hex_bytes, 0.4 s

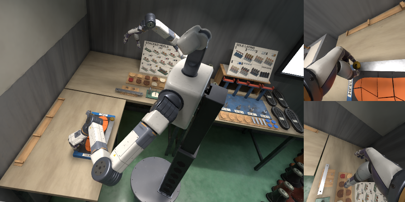R -38 634 1244, 0 100 0, -90 0 44, 96, tips 15 -12 123, 21 106 124, 4 106 125, -13 107 122, -28 104 102. L -282 1006 622, 0 100 0, 93 0 36, 14, tips 15 -26 124, 15 -66 126, 7 -43 68, -10 -42 60, -22 -40 54. Camera 1066, 11 68 73, 99 -16 0

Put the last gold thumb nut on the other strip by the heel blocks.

800800800800800800000800800800800800800800800800800800800800800800800800800800800800C107FB87580B7FE76F80F80180081880180C8207F4803813
